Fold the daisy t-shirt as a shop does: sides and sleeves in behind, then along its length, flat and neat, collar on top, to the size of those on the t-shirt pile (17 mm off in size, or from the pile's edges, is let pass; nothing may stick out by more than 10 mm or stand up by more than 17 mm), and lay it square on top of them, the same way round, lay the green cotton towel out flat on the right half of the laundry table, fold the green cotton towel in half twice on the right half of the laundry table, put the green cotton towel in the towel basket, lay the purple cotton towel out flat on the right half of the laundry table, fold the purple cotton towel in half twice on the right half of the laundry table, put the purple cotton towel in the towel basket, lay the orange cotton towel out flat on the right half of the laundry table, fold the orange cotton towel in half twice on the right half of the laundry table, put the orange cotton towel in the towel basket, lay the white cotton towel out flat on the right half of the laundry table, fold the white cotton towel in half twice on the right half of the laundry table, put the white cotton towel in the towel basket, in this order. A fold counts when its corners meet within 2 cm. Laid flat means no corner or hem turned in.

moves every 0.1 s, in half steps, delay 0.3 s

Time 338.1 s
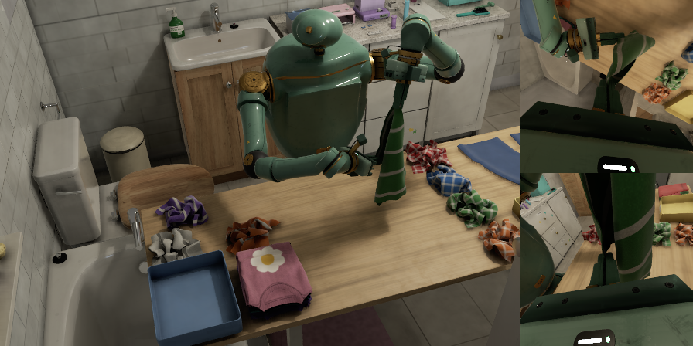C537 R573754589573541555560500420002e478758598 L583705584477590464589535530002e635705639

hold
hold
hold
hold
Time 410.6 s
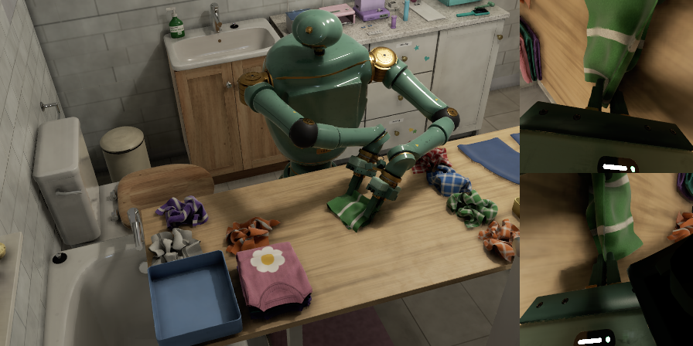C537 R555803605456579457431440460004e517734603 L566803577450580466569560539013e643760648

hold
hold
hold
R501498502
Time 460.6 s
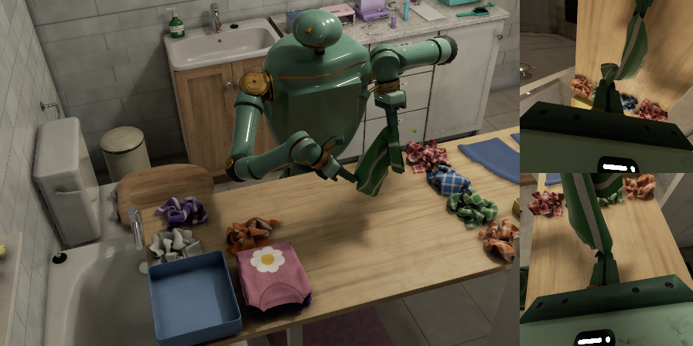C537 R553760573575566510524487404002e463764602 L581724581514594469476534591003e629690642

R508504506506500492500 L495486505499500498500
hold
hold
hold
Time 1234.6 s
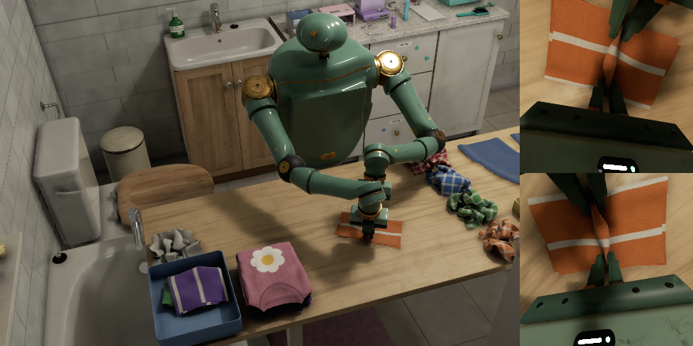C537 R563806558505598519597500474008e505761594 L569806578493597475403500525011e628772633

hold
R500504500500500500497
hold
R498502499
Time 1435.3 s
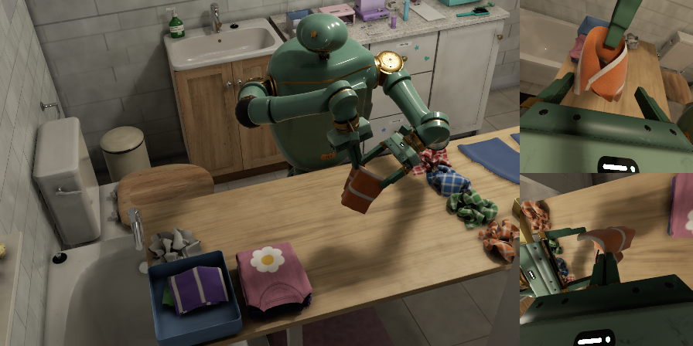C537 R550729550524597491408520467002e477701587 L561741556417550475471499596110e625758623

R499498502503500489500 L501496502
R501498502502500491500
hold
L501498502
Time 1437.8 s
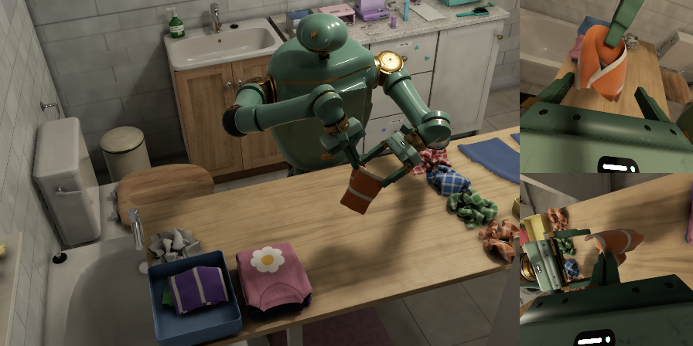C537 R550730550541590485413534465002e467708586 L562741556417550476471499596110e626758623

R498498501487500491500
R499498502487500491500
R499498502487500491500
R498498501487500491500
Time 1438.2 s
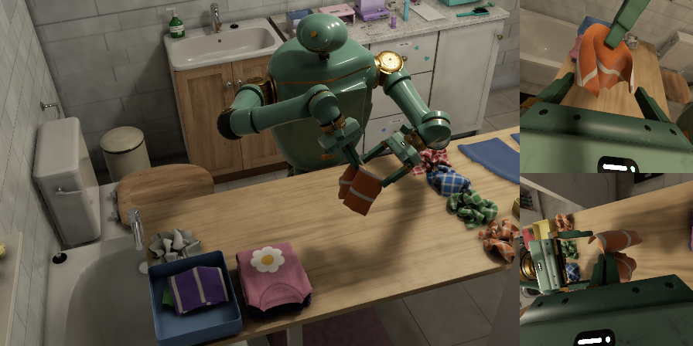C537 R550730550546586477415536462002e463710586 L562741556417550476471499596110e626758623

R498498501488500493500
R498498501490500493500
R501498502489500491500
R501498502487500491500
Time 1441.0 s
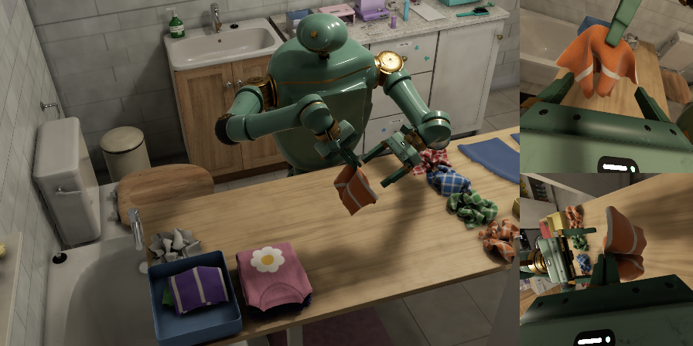C537 R550730550556582492421551466002e461714585 L562741556417550475471499596110e626758623

hold
hold
hold
hold
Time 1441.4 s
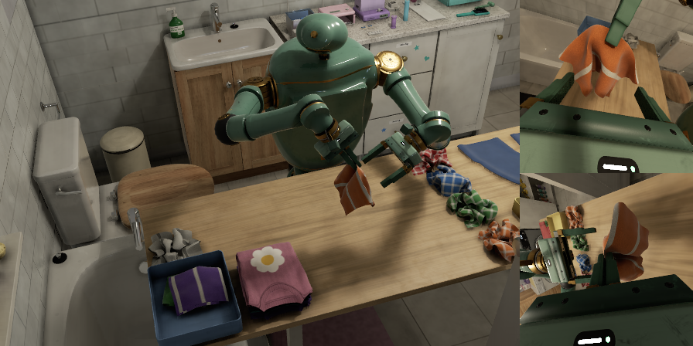C537 R550730550556582492421551466002e461714585 L562741556417550475471499596110e626758623

hold
hold
hold
hold
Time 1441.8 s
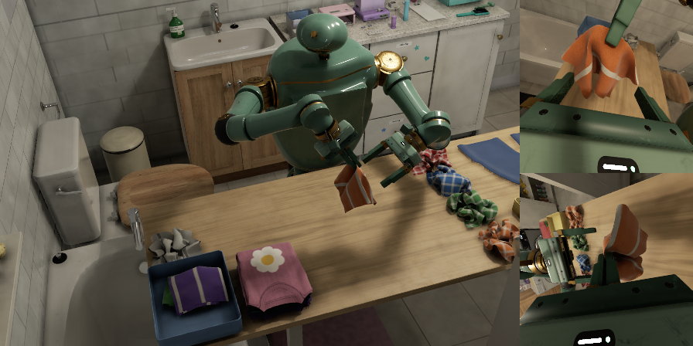C537 R550730550556582492421551466002e461714585 L562741556417550475471499596110e626758623

hold
hold
hold
hold
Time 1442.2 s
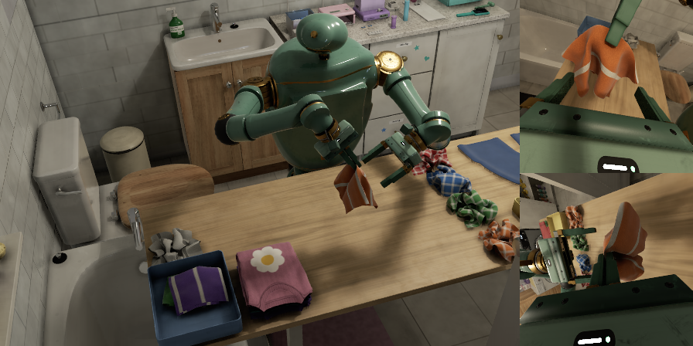C537 R550730550556582492421551466002e461714585 L562741556417550475471499596110e626758623

hold
hold
hold
hold
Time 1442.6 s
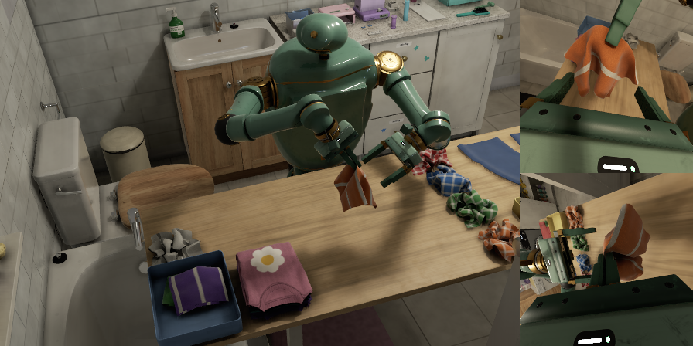C537 R550730550556582492421551466002e461714585 L562741556417550475471499596110e626758623

hold
hold
hold
hold
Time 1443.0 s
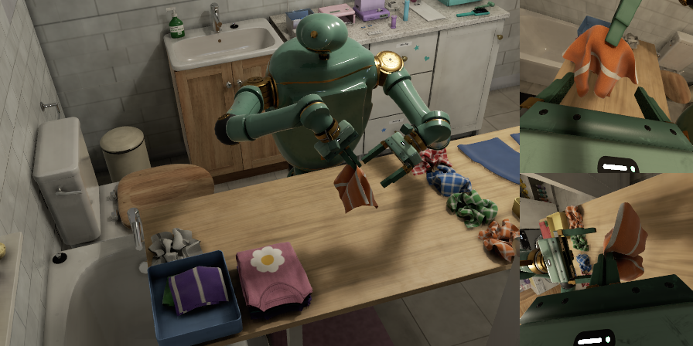C537 R550730550556582492421551466002e461714585 L562741556417550475471499596110e626758623

hold
hold
hold
hold
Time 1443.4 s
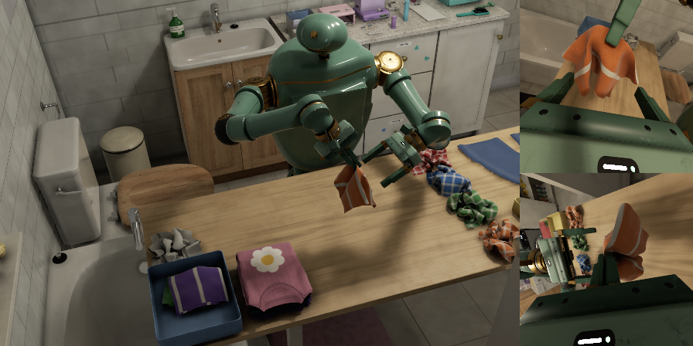C537 R550730550556582492421551466002e461714585 L562741556417550475471499596110e626758623

hold
hold
hold
hold
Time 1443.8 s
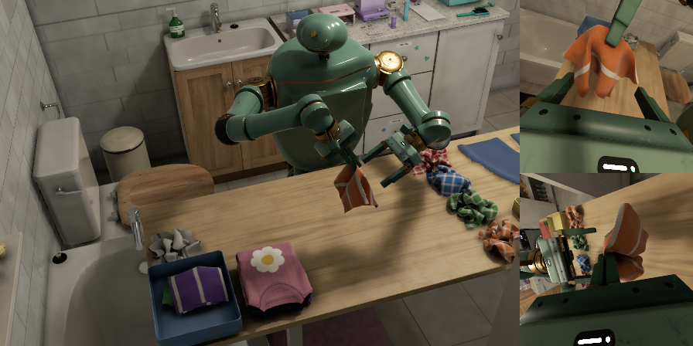C537 R550730550556582492421551466002e461714585 L562741556417550475471499596110e626758623

hold
hold
hold
hold
hold
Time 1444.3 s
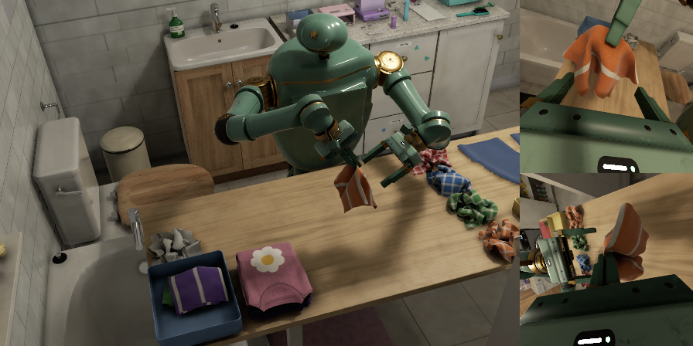C537 R550730550556582492421551466002e461714585 L562741556417550475471499596110e626758623

R498498501501500502500
R498498501499500504500 L501498502
R500498500498500509500 L502498501
R501498502499502511500 L504498501
R501498502499502513500 L504498499
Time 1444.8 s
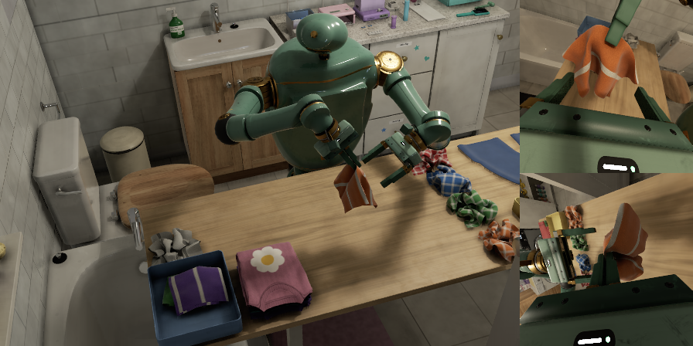C537 R550730550556583493421550466002e461714585 L562741556417550476471499596110e626758623

R499498502499502513500 L504496499
R501498502499502513500 L502496501
R501498502499502513500 L502496501
R501498502497502513500
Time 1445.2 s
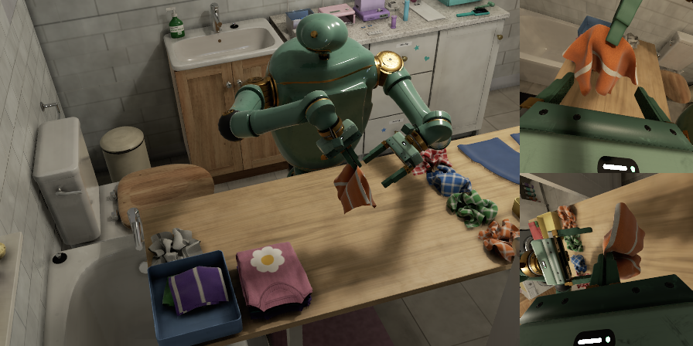C537 R550730550548587492416543466002e464711585 L563740556417550476471499596110e626758623

R501498502499502511500
R501498502499502511500 L501496502
R499498502499500513500 L502496501
R501498502499500513500 L502496501
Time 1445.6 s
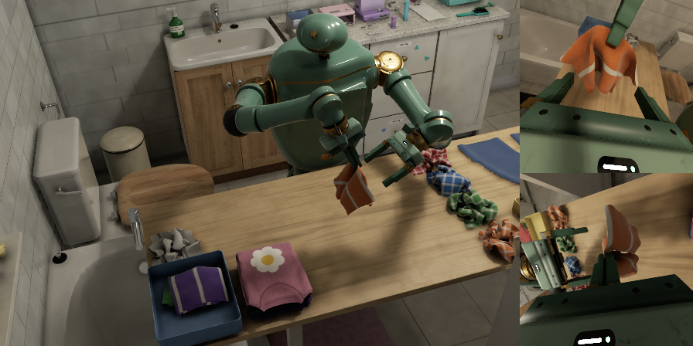C537 R550730550540591490412535467002e468707586 L563740556417550475471500596110e626757623

R501500502499502513500 L502496501
R501500502497502513500
R499498502497502511500 L501496502
R498496501499502511500
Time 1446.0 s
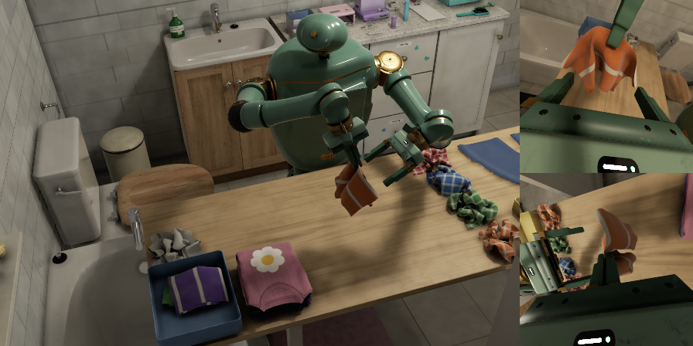C537 R550729550532594490409527468002e472704586 L564739556417550475471500596110e626757623

R500498500499502513500
R500500500499502513500 L501498502
R501498502499500513500
R499498502499500511500
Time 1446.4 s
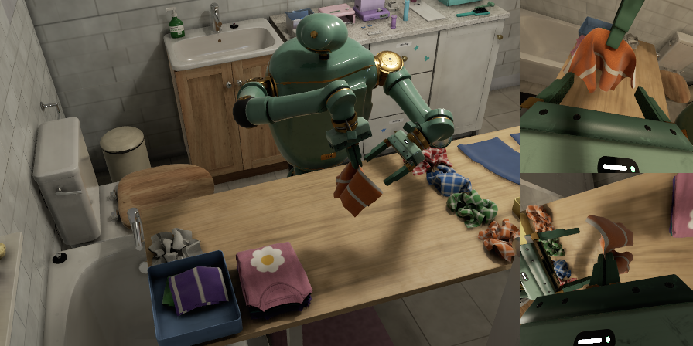C537 R550729550524597489407519469002e476701587 L564739556417550475471499596110e627757623

R499498502497500511500 L501500502
R501500502497498513500
R501498502499498513500
R500498500499500513500
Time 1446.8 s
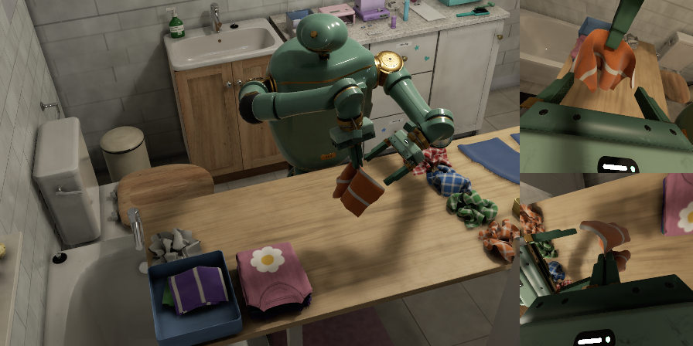C537 R550729550515598488405511470002e480698588 L564739556417550475471499596110e627757623

R498498501497500513500 L496500501
R501498502497498513500
R501498504499498511500
R501500502499498511500
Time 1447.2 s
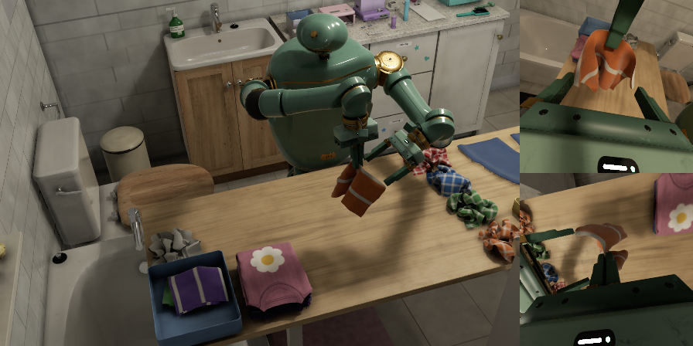C537 R550729550506599488405501469002e485696589 L564739556417550475471500596110e627757623

R498500501497498513500 L498500501
R499500502497500513500 L496500499
R501498502499500511500 L496500499
R500498500498500509500 L496500501
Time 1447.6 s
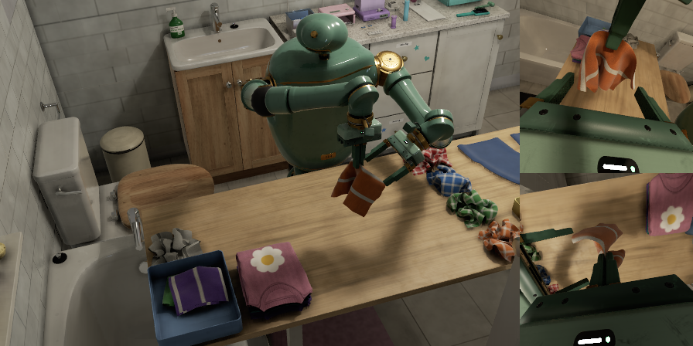C537 R550730550497599486406493467002e489695590 L564739556417550475471500596110e627757623

R501498502500498506500
L499498502
hold
hold
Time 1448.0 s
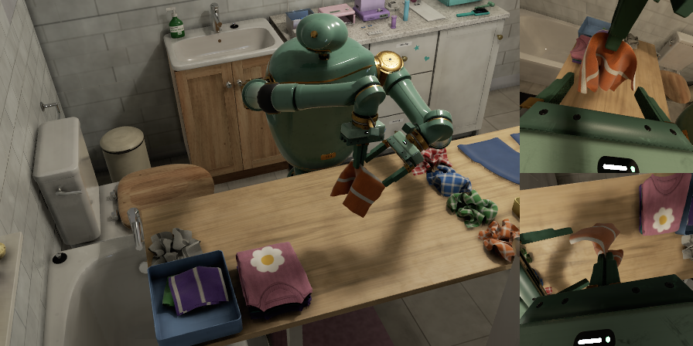C537 R550730550490598486407485467002e494693591 L563740556417550476471499596110e626757623

hold
hold
hold
hold
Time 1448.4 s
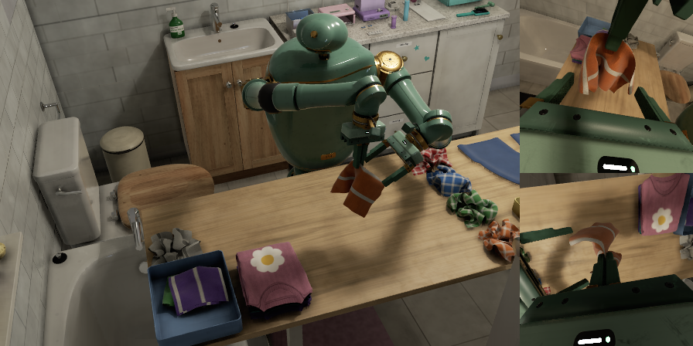C537 R550729550489598486407485466002e495693592 L563739556417550476471499596110e626757623

hold
hold
hold
hold
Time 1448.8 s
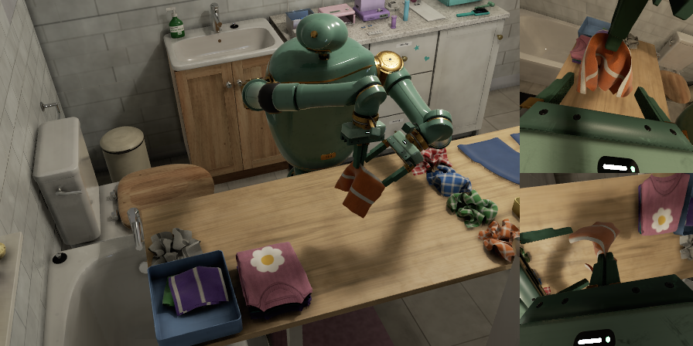C537 R550729550489598486407485466002e495693591 L563739556417550475471499596110e626757623

hold
hold
hold
hold
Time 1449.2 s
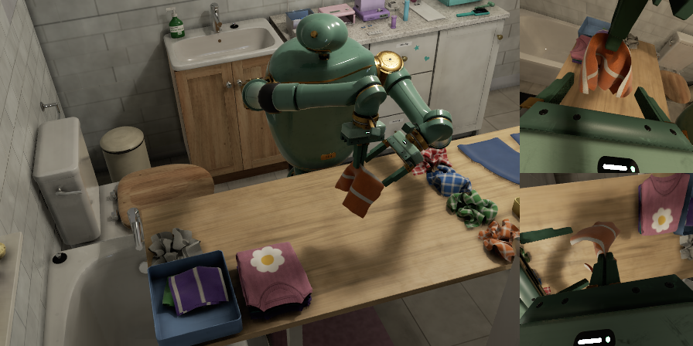C537 R550729550489598486407485467002e495693591 L563739556417550475471499596110e626757623

hold
hold
hold
hold
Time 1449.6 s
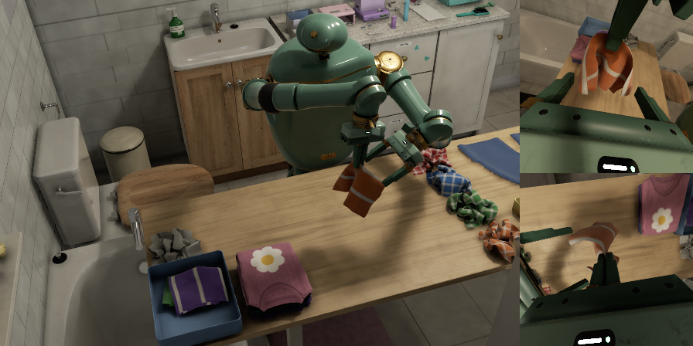C537 R550729550489598486407485467002e495693591 L563739556417550475471499596110e626757623

hold
hold
hold
hold
hold
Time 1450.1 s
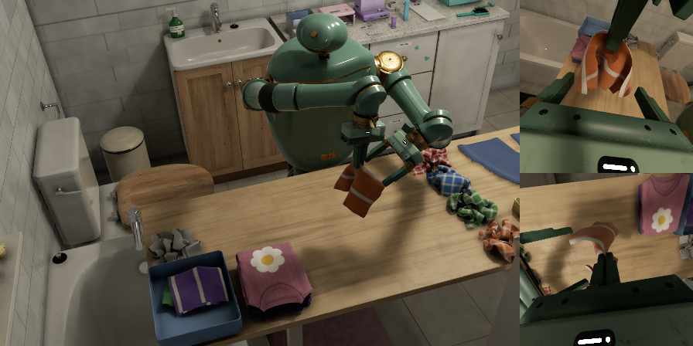C537 R550729550489598486407485467002e495693591 L563739556417550475471499596110e626757623

hold
R500500500499502502500
hold
R501498502499502502500
R501498502499502504500
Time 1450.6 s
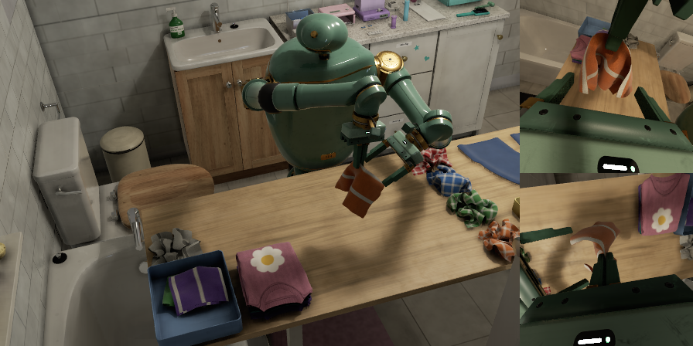C537 R550729550489598486407485467002e495693591 L563739556417550475471499596110e626757623

R500498500499502504500
R500498500497502505500
R498498501497504505500
hold
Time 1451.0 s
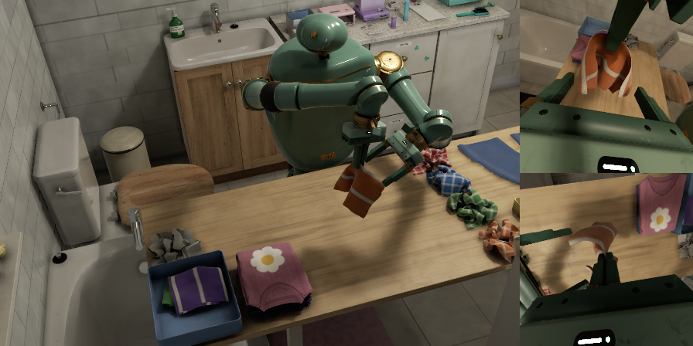C537 R550730550486598485407482468002e496693592 L563739556417550475471499596110e626757623

R501500502499502502500
hold
hold
hold
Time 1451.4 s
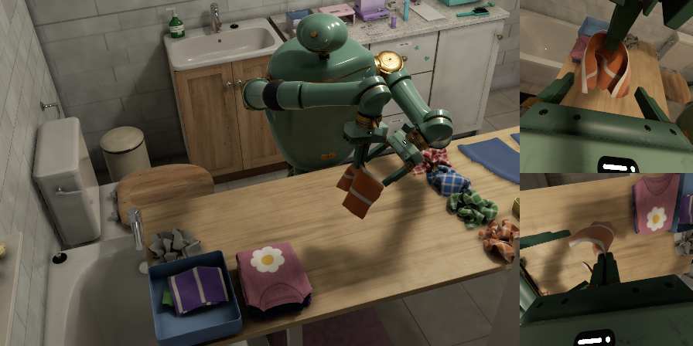C537 R550730550483597484407479470002e498692593 L563739556417550475471499596110e626757623

hold
hold
hold
hold
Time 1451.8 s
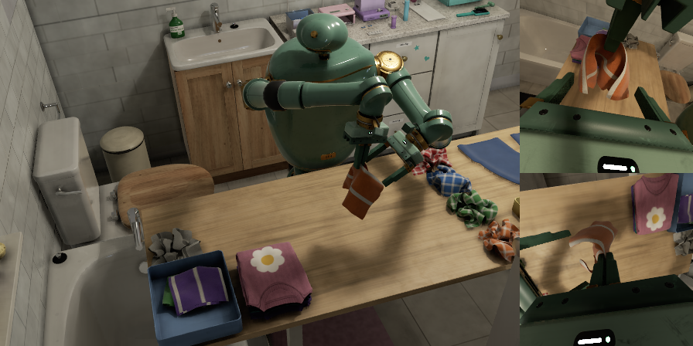C537 R550730550482597484407478471002e498692593 L563739556417550475471499596110e626757623

hold
hold
hold
hold
